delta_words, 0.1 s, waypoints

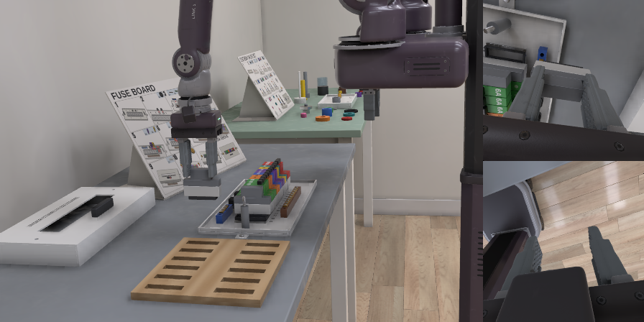R 355 295 1775, 0 100 0, 40 0 92, 58. L -105 306 1264, 0 100 0, -97 0 25, 44. Base. Camera 427, -1 22 97, 100 6 0

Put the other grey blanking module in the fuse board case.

R right 0 tipaway 0 close 1 L right 25 down 6 near 4 ccw 1 close 10 B500500499
